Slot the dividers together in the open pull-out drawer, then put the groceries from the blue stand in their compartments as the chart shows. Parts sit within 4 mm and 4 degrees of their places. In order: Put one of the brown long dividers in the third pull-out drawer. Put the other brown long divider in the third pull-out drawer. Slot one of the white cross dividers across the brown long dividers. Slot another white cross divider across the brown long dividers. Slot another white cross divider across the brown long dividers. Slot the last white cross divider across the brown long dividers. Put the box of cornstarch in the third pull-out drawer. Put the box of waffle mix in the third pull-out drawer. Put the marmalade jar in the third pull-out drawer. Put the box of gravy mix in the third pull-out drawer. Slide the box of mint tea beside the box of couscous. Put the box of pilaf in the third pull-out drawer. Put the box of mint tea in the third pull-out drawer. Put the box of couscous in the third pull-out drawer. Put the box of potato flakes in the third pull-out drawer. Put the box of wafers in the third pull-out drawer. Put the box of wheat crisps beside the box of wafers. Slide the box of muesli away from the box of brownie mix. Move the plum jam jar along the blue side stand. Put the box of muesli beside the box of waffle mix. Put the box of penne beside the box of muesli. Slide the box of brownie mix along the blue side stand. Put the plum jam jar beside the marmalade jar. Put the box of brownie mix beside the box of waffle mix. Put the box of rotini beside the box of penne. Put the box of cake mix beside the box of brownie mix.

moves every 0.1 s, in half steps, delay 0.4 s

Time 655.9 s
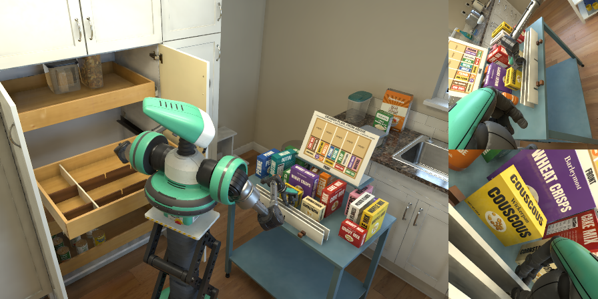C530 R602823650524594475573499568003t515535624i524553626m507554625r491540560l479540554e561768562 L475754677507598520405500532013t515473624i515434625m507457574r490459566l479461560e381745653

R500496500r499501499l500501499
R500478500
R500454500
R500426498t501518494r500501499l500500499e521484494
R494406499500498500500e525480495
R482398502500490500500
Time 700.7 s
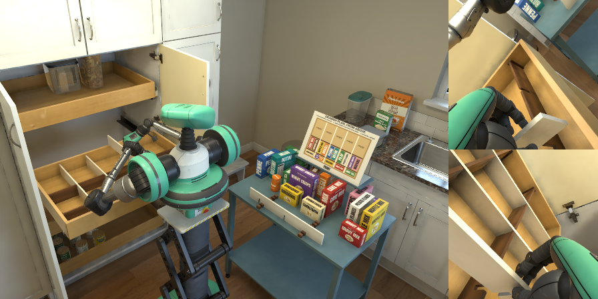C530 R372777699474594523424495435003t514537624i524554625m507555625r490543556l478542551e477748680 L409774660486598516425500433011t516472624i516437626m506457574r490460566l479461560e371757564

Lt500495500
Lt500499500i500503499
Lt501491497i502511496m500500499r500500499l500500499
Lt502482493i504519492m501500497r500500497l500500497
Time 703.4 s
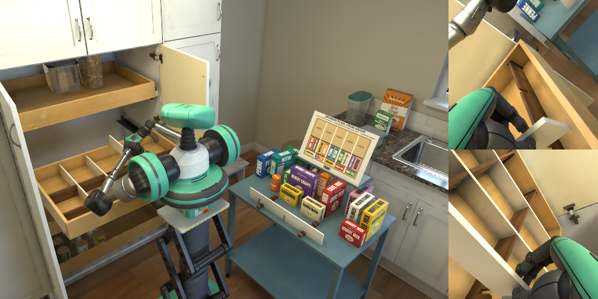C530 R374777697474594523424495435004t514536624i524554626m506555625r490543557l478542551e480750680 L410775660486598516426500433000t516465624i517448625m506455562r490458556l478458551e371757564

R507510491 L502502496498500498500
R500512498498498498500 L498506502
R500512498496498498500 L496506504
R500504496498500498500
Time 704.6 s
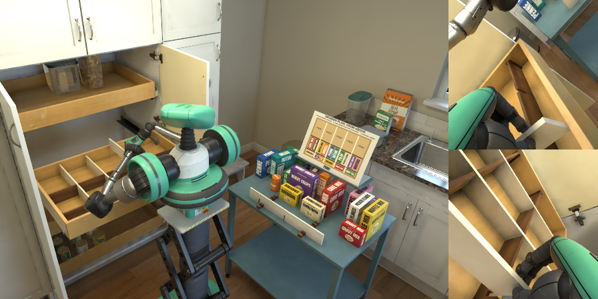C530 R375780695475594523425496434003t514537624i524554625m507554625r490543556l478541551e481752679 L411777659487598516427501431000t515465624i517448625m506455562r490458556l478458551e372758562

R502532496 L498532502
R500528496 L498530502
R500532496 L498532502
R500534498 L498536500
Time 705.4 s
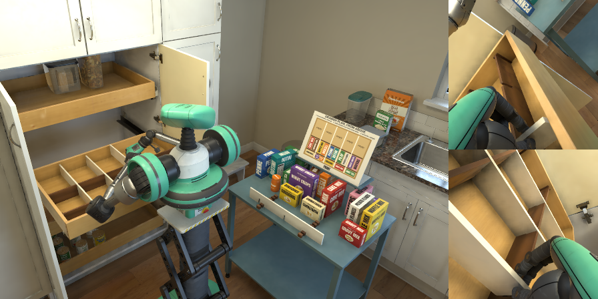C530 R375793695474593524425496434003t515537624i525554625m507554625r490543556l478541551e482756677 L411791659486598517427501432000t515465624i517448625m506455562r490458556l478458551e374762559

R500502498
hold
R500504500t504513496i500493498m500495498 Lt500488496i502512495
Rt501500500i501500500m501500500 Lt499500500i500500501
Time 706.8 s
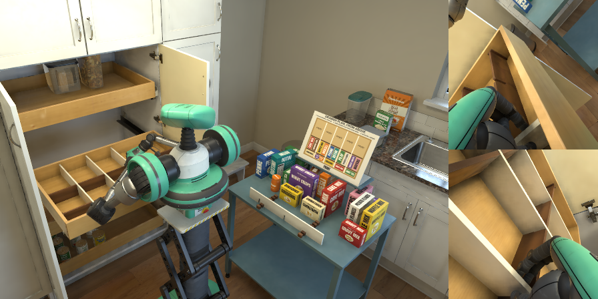C530 R375798695474594524425496434021t515528625i522563626m506564625r490541559l478541553e482757676 L411795659485598517427501432011t515473624i515437625m506456565r490458559l478459553e375763557

Rm501500500r500500502 Lm500501504r500500502
Rr500500502 Lr500500502
Rr500500502l500500502 Lm500500502l501500501
Rr500500502 Lr500500501
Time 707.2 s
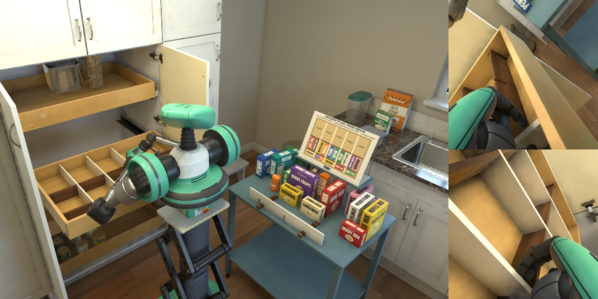C530 R375798695474594524425496434024t515527624i523567626m506566625r490540562l479539556e482757676 L411795659485598517427501432013t515473624i515433625m507457570r490460564l478460557e375763557

Rl501500501 Lm500499501
Ll500501501
R500486500 L500488500
R500464500 L500470500
R506442501500504500500 L498446498
R518430504498512500500 L495428493
R531438508500522498500 L478426479500496500500
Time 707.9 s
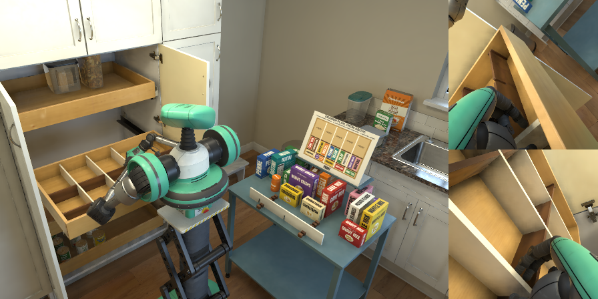C530 R375798695474593524425496434024t515527624i524567626m507566625r490540566l479539559e483757676 L411795659485598517427501432013t515473624i515434625m507457574r490460566l479460559e375763557

R547462510500530498500 L457434459498492500500
R555482510500538498500 L438444442498492500500
R559488513498540498500 L433448438498492500500
R557488513500540498500 L431450438498490500500
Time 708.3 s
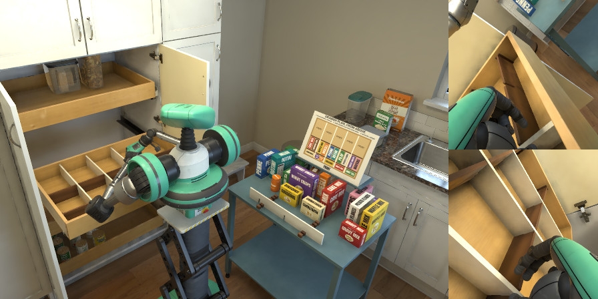C530 R377788695474594524423495436024t515527624i524567626m507566625r490540566l479539559e484756678 L410786659485597517427501432013t515473624i515434625m507457574r490460566l479461560e373761559

R557488513500540498500 L431450438498490500500
R559488515500542498500 L431450438498490500500
R559488515498540498500 L433450438498490500500
R557488513498540498500 L433452440498490500500
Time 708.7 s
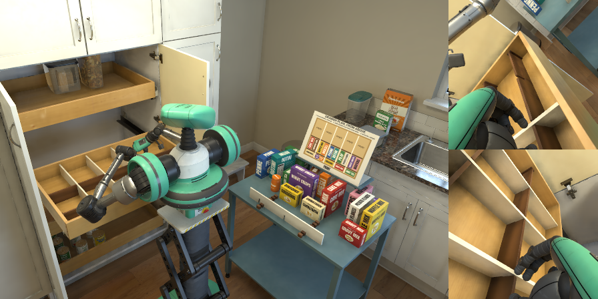C530 R387782697482594529410496457024t515527624i524567626m507566625r490540566l479539559e495757680 L399774649485598516430501428013t515473624i515434625m507457574r490460566l479461560e367755549

R557486513500540498500 L435452440498492500500
R559488513500540496500 L442458447498492500500
R559488515500540496500 L455468458498494500500
R557488515500540498500 L471480474498496500500
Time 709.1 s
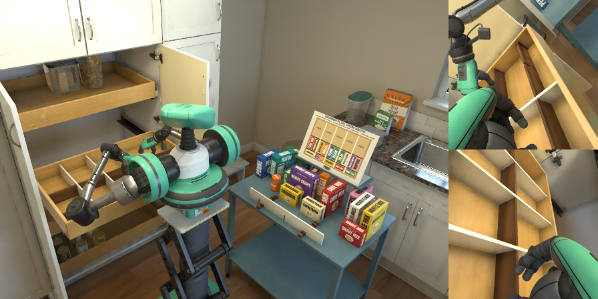C530 R401779701493594533401497488024t515527624i524567626m507566625r490540566l479539559e508759680 L383762634483598514436500423013t515473624i515434625m507457574r490460566l479461560e363744532

R557488515500542498500 L487490490
R557488515498540498500
R557488515498540498500
R551490512500534496500
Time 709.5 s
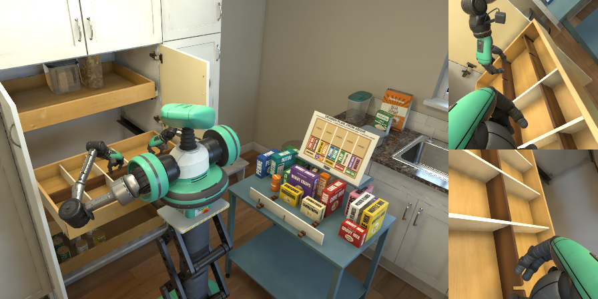C530 R412777703502594534401498512024t515527624i524567626m507566625r490540566l479539559e513759679 L373755625483598513440500420013t515473624i515434625m507457574r490460566l479461560e362739524

R539492511500528496500
R525494507500518498500
hold
hold
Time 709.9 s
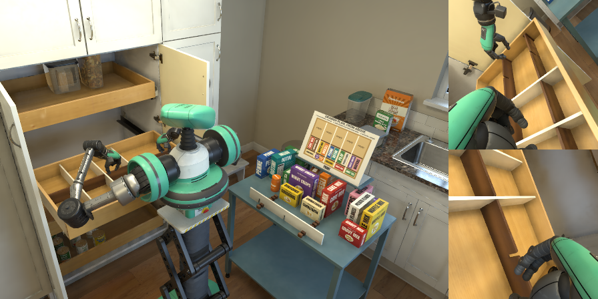C530 R425774706513594530410499543024t515527624i524567626m507566625r490540566l479539559e520759678 L371754624483598512441500420013t515473624i515434625m507457574r490460566l479461560e362738523

hold
hold
B498501493
B493504481
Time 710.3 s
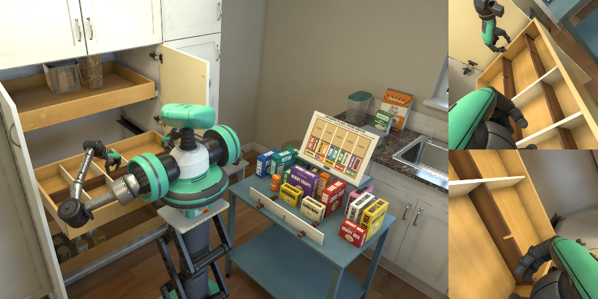C530 R430773707517594529415499552024t515527624i524567626m507566625r490540566l479539559e521759678 L371754624483598512441499420013t515473624i515434625m507457574r490460566l479461560e362738523

B488507467
R503498494500500500500 B484510455
B480512444
L500498496 B476515434
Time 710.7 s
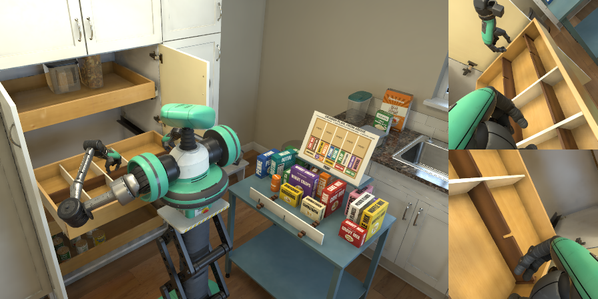C530 R432773707518594529415500553024t515527624i524567626m507566625r490540566l479539559e521759677 L372754625483598512440499420013t515473624i515434625m507457574r490460566l479461560e362738524

R500498498 B474516426
B473518421
B472518420
B472518420
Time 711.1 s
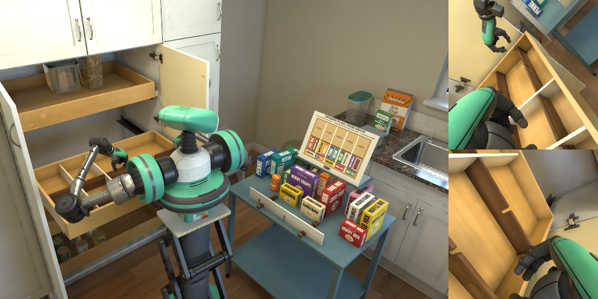C530 R451773703522594526423500564024t515527624i524567626m507566625r490540566l479539559e533759663 L380754630485598514429499429013t515473624i515434625m507457574r490460566l479461560e357738530

B474517423
B476516429
B478514438
B481511448
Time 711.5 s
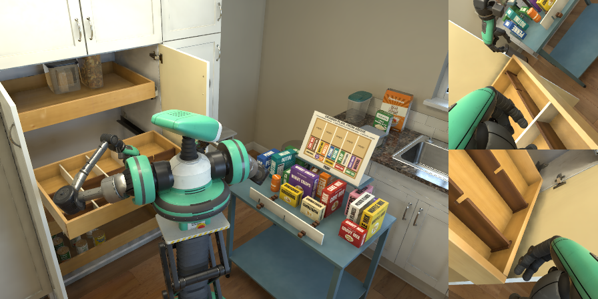C530 R480773691527594520439500580024t515527624i524567626m507566625r490540566l479539559e551759635 L395754635488598517415499447013t515473624i515434625m507457574r490460566l479461560e350738543

B486509460
B491505474
B496502487
B501500491
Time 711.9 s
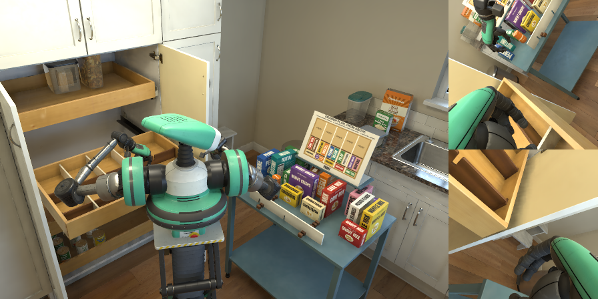C530 R502773675530594515456500590024t515527624i524567626m507566625r490540566l479539559e562759605 L408754637492598519407499464013t515473624i515434625m507457574r490460566l479461560e347738556

B506501484
B510501471
B514500457
B518500446
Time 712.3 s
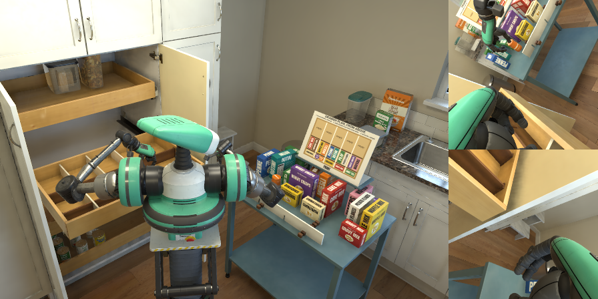C530 R509773669531594513462500593024t515527624i524567626m507566625r490540566l479539559e565759593 L412754637493598520405500470013t515473624i515434625m507457574r490460566l479461560e346738561

B522500436
B525500428
B526500423
B527500420
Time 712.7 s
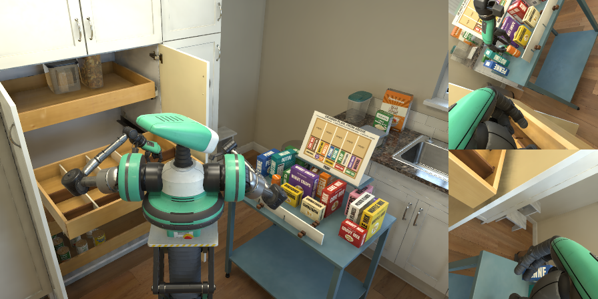C530 R520773669532594510471500596024t515527624i524567626m507566625r490540566l479539559e567759589 L421754646495598521402500480013t515473624i515434625m507457574r490460566l479461560e347738574

B527500420
B527500422
B524500427
B522500434
